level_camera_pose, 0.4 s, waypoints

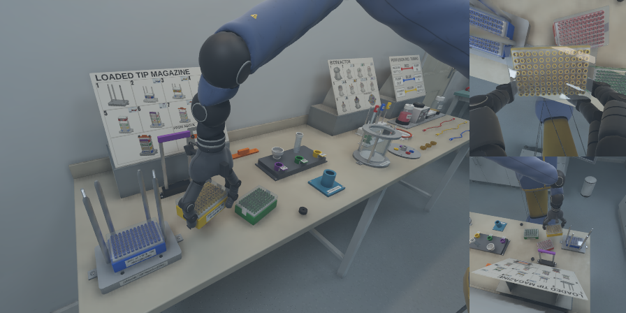R -41 411 443, 0 100 1, 68 -1 73, 102, tips 0 -64 176, 15 74 177, -15 47 178. Base. Camera 542, 2 50 86, 100 -4 0
R490603361500600501568499573102t500500500i500500500m500500500 B500500500

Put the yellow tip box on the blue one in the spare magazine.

R481600338500600500578500563087t500521499i500468501
